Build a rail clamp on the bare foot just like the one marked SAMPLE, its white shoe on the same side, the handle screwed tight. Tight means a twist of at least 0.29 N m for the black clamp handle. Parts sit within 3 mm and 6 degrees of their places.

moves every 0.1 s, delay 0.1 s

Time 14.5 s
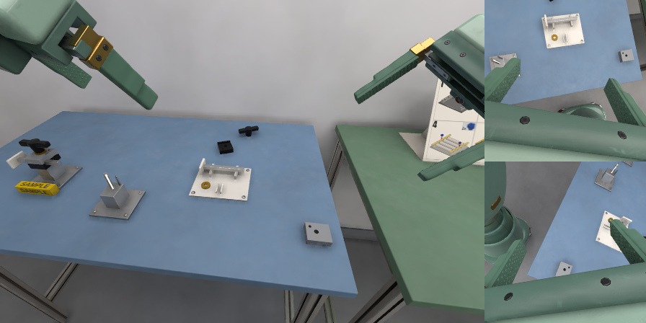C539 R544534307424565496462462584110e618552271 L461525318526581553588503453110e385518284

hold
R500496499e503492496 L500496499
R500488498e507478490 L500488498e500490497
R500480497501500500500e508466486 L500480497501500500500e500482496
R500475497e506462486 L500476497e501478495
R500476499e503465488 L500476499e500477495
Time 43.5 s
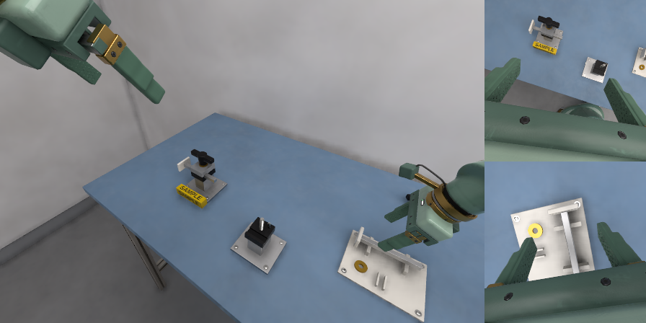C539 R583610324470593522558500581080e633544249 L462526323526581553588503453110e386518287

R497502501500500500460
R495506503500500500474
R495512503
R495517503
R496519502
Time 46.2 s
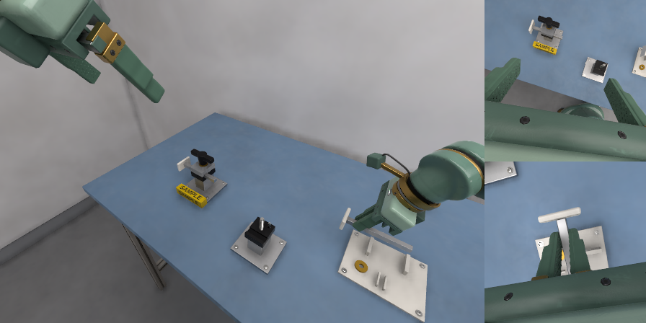C539 R561603327470593522559500581011e627541262 L462525323526581553588503453110e386518286

R447480502e475491533
R445482503e473491533
R446485503e471493532
R445486503500499501500e466493532
R445489502
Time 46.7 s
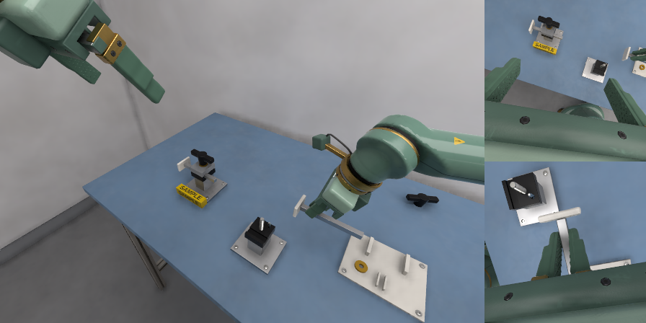C539 R532594328470593521559500581011e611537279 L462525323526581553588503453110e386518286

R444492502
R444497503
R446502503
R456512502
R468521501
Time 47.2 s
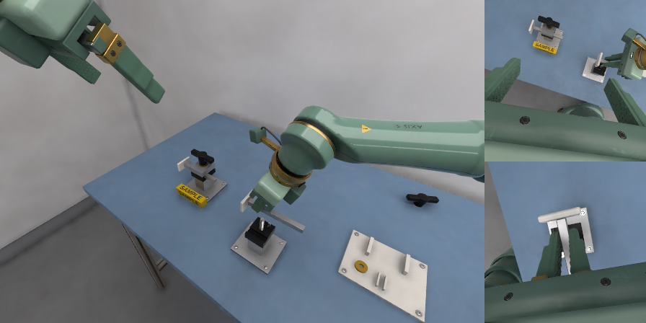C539 R505595330470593521558500581011e590537292 L462525323526581553588503453110e386518287

R483527500
R495527499
R501523499
R501516500
R501508499
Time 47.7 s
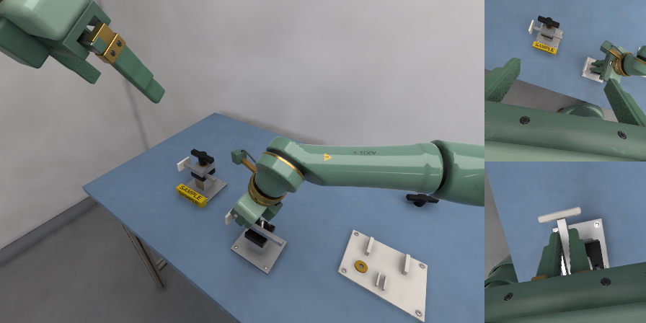C539 R500607330469593522558500581011e585545294 L462525323526581553588503453110e386518287

hold
hold
hold
R500500500
R501502500500501500500
R501504500
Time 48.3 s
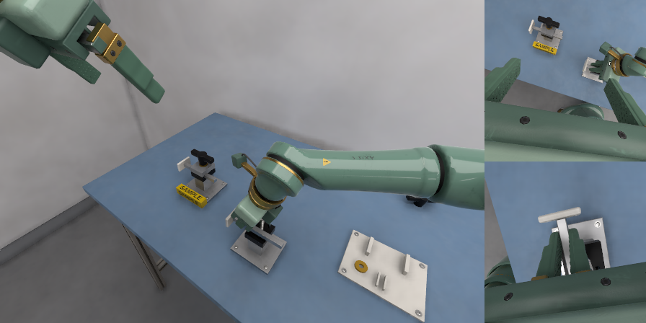C539 R500608330469593522558500581011e585546294 L462525323526581553588503453110e386518287

R501505500
R500505499
R500505499
R500499499
hold
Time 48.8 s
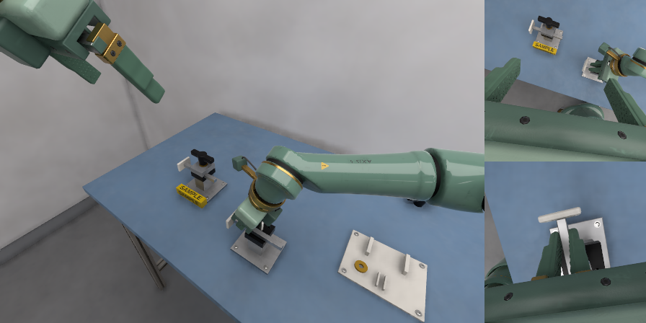C539 R501610330470593522559500581011e585547294 L462525323526581553588503453110e386518287

hold
hold
hold
hold
R500500499
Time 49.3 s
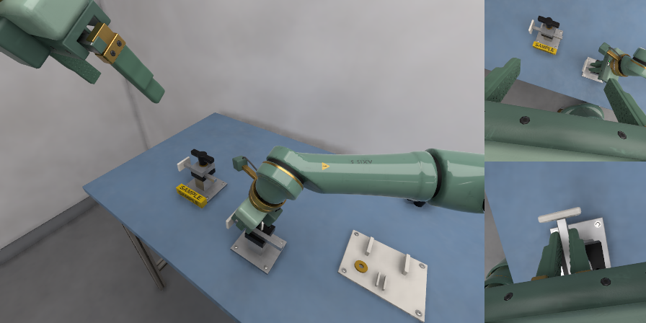C539 R500610330469593522559500581011e585547294 L462525323526581553588503453110e386518287

R500501499
R499501498
hold
R499499498
hold
R499499498
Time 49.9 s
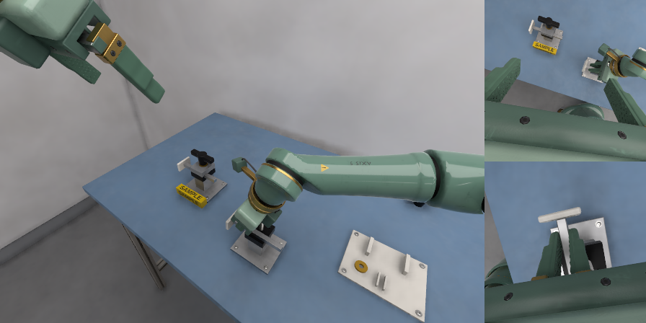C539 R500611330470593522559500581011e585547294 L462525323526581553588503453110e386518286

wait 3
R500500500
R500502500
R500504500
R501503500
R500499500
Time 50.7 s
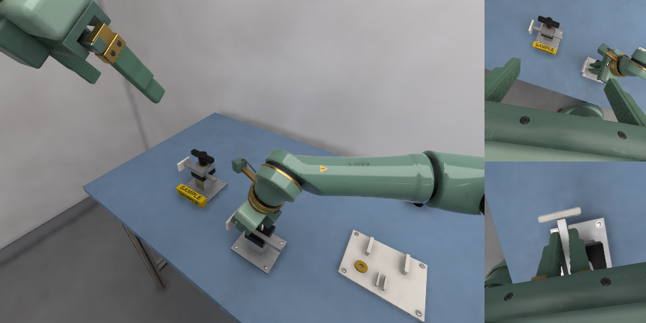C539 R500611330470593522559500581011e585548294 L462525323526581553588503453110e386518287

hold
hold
R501499499
hold
hold
R500500499500500500537
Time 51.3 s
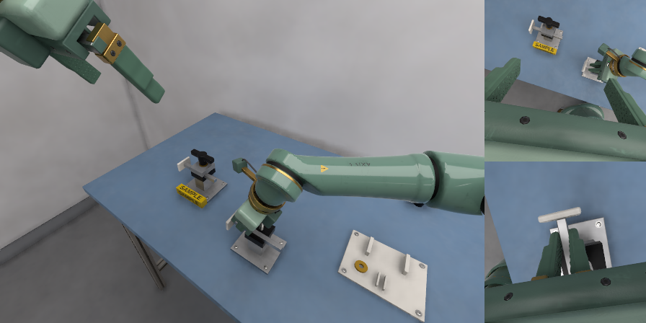C539 R500611330469593522559500581011e585548294 L462525323526581553588503453110e386518287

hold
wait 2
R500499500
hold
hold
R500498500500500500524
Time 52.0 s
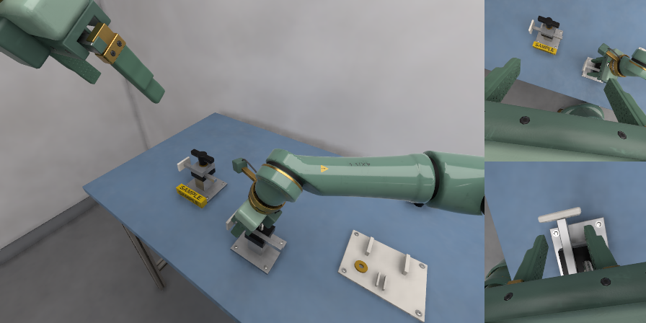C539 R500611330469593522559500581048e585548294 L462525323526581553588503453110e386518287

R500490500
R502480500
R510470502500497500500
R520466506501492500500
R534471511501487501500
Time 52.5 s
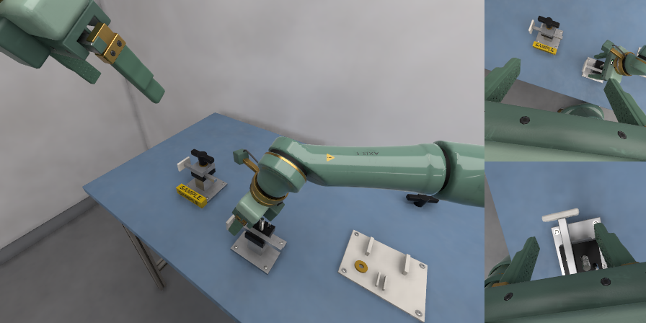C539 R503602331469593521557500582072e589541293 L462525323526581553588503453110e386518287

R545483515501483502500
R551494517501481503500
R551501516501482503500
R545507514501485502500
R537509511501489501500
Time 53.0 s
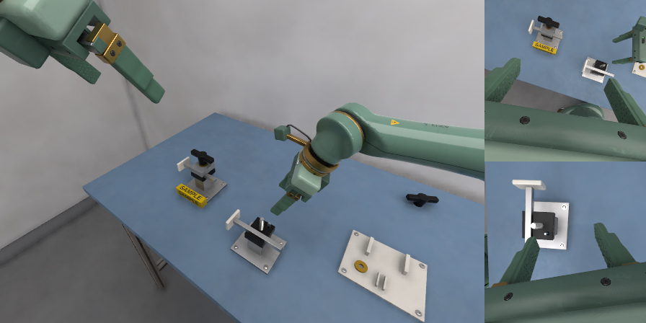C539 R527596338460591512529500596072e605542284 L462525323526581553588503453110e386518287

R521506506500494500500
R508502502
hold
hold
hold
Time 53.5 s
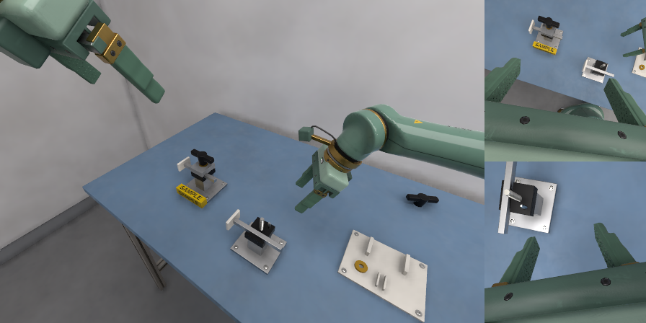C539 R534599341458590509522500598072e607543283 L462525323526581553588503453110e386518287

B496497495
B489493487
B480488477
B473483467
B466478459
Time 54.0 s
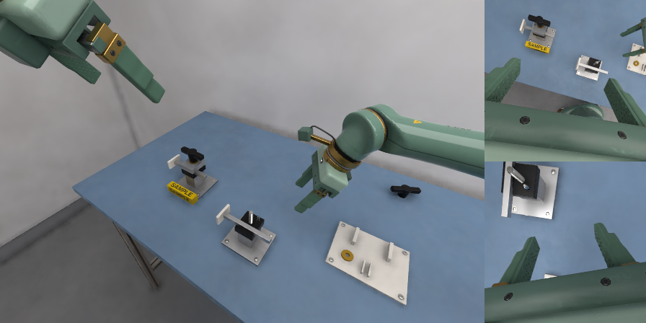C539 R534599341459591509522500598072e607542283 L462525323526581552588503453110e386518286

B460475452
B455472447
B452471444
B449470441
B450470442
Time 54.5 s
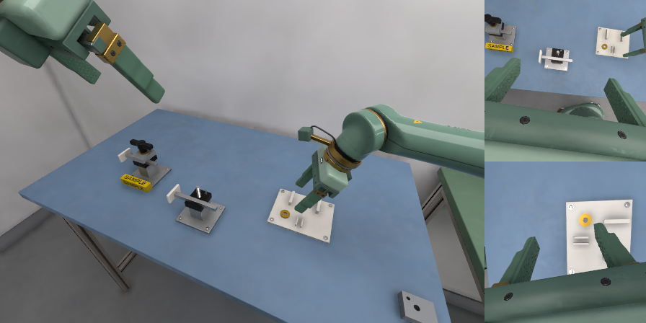C539 R534599341458591509522500598072e607543283 L462525323526581552588503453110e386518286

B452470444
B455472447
B459475451
B465478458
B471482466
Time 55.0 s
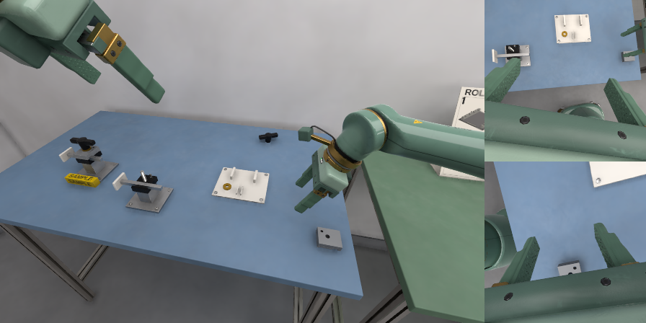C539 R534599341458590509522500598072e607543283 L462525323525581553588503453110e386518287

B479487476
B488492486
hold
hold
hold
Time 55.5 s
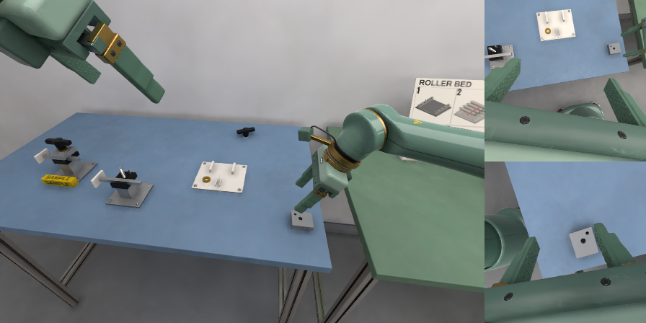C539 R534599341458591509522500598072e607543283 L462525323526581553588503453110e386518286

hold
hold
hold
hold
R511509504500497500500
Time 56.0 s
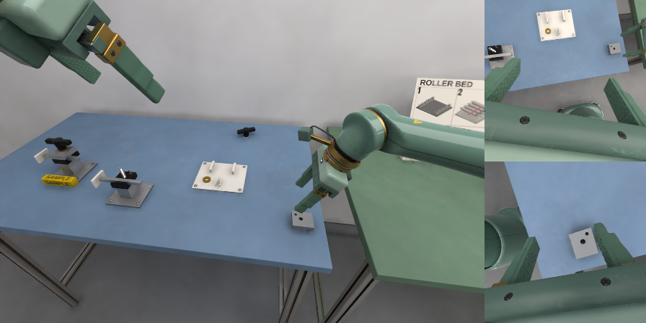C539 R534599341459591509522500598072e607543283 L462525323526581553588503453110e386518286

R521519507500494501500
R522529507500493501500
R516531506501493501500
R509527503
R503519501
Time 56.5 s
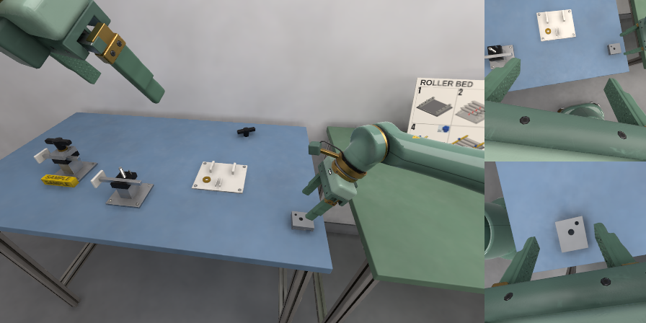C539 R543612344456590505512500599072e607550282 L462525323526581553588503453110e386518286

R500510499500500500500
R500503499
hold
hold
R497508501
R494517502
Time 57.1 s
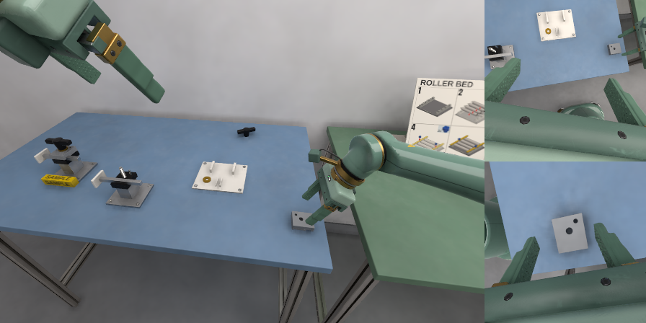C539 R543615344456590505512500599072e607552282 L462525323526581553588503453110e386518287

R493522502501501500500
R495522502
R498519501
R499516500
R500511500
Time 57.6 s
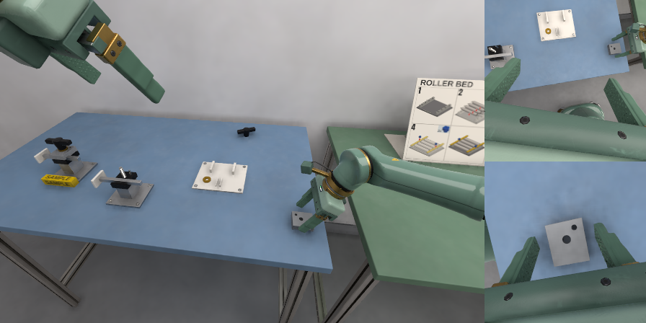C539 R540626345456590506512500599072e603558283 L462525323526581553588503453110e386518287

R500507499
R500503499
hold
hold
hold
R500499500500500500460
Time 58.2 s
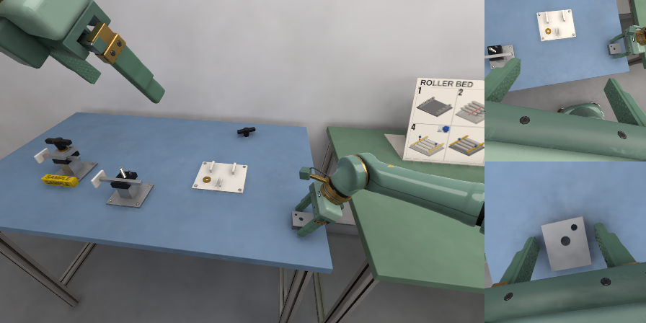C539 R540629345456590506512499599072e603559283 L462525323526581553588503453110e386518287

R500499500500500500460
R500499500500500500460
R500500499500500500460
R500499499500500500490
R500499499500500500490
R500500500500500500490
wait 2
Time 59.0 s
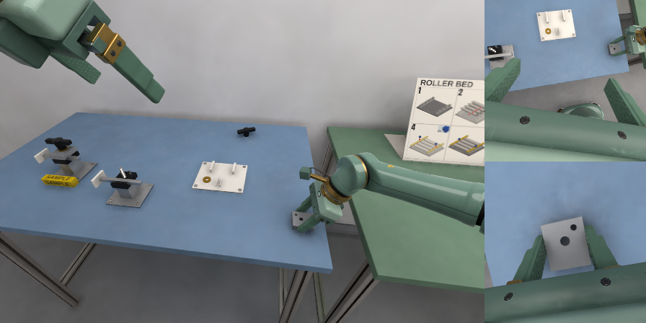C539 R540628345456590506512499599049e603559283 L462525323526581553588503453110e386518287

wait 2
R500490499
R500480500
R499476501500504500500
R498477500500509500500
R496475501500514500500
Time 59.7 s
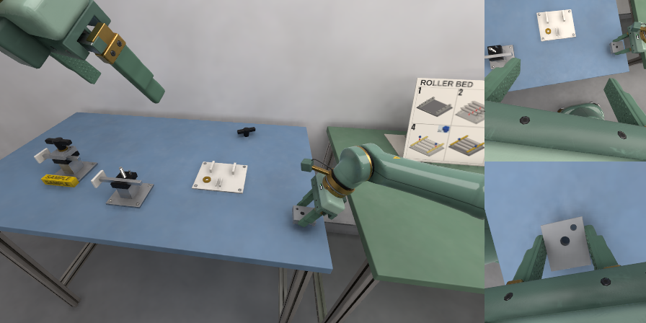C539 R540620345457590509519499598049e605555283 L462525323526581553588503453110e386518287

R494473502500518500500
R492473502499519500500
R490473502499520500500
R489474502500520500500
R489474501500520499500
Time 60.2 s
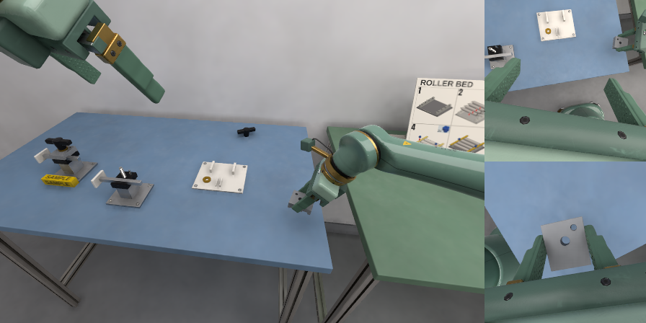C539 R536606347463590522551500586049e607547283 L462525323526581553588503453110e386518287

R488474501500520499500
R487475501500520500500
R486476501500520500500
R486476501499520500500
R486477501499520500500
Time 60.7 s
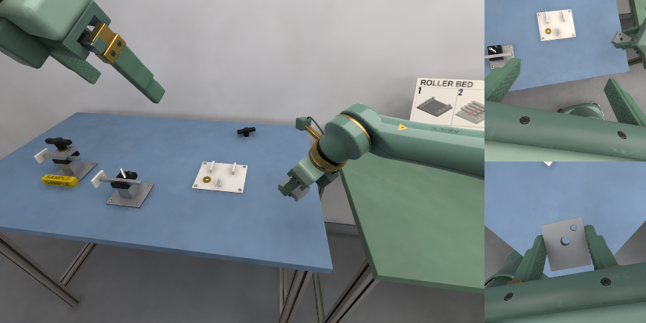C539 R529593347474590534578500562049e602539286 L462525323526581553588503453110e386518287

R487479501500519500500
R489483501500516499500
R491487501500512499500
R495493500500506500500
R498497499500502500500
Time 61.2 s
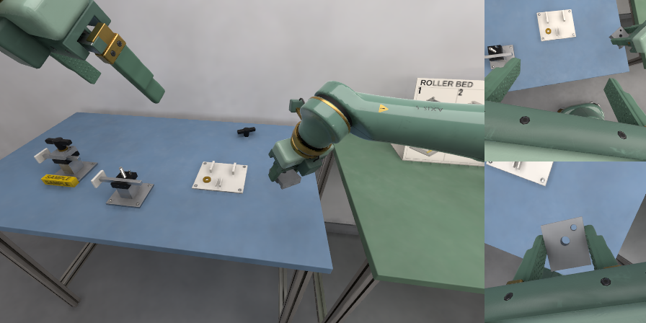C539 R524586348483590539591499540049e596533289 L462525323526581553588503453110e386518287

R500499499
hold
hold
B501501503
B505503508
B508506514
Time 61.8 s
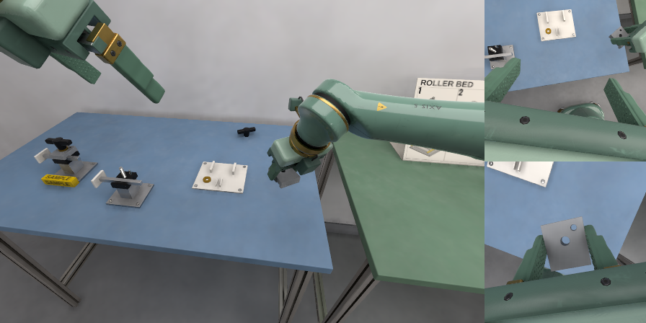C539 R524586348483591539592500540049e595533290 L462525323526581553588503453110e385518287

B512508520
B515511526
B518513531
B520515536
B522516539
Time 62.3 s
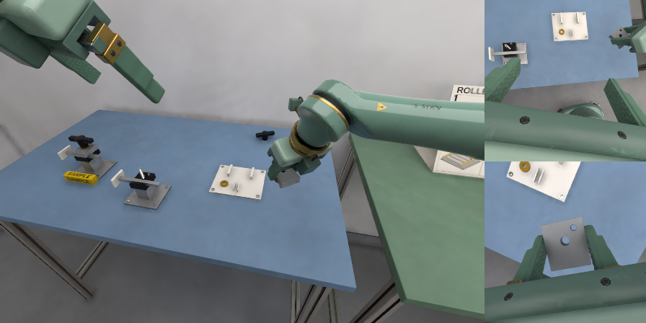C539 R524586348483591539592499540049e594533292 L462525323526581553588503453110e384518286

B523517542
B525519545
B526520546
B526520546
B526519546
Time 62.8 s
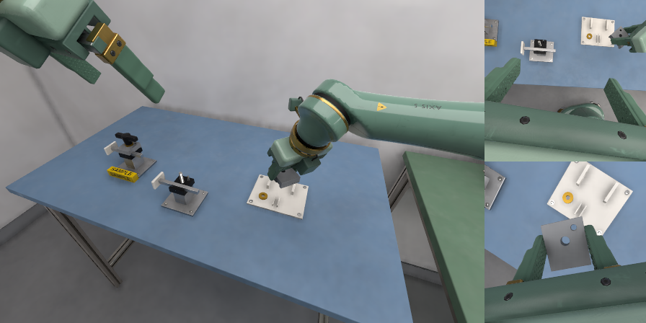C539 R524586348483591539591499540049e594533292 L462525323526581553588503453110e384518286

B525518545
B524518543
B523517540
B521515536
B518513531
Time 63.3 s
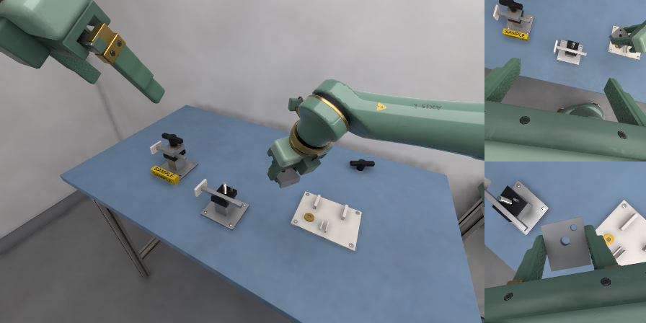C539 R524586348483591539592499540049e594533291 L462526323526581552588503453110e385518286

B515511527
B512509521
B509506515
B505504510
hold
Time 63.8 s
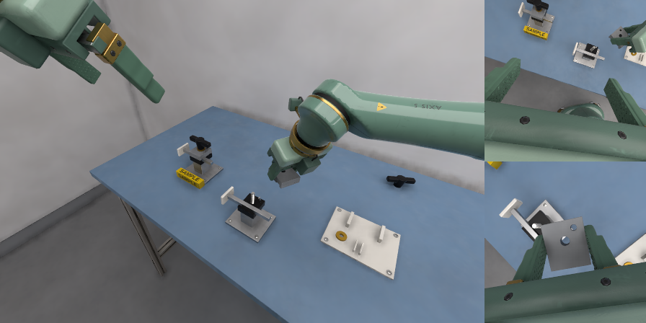C539 R524586348484591539592499540049e596533289 L462526323526581552588503453110e386518286

hold
hold
hold
hold
hold
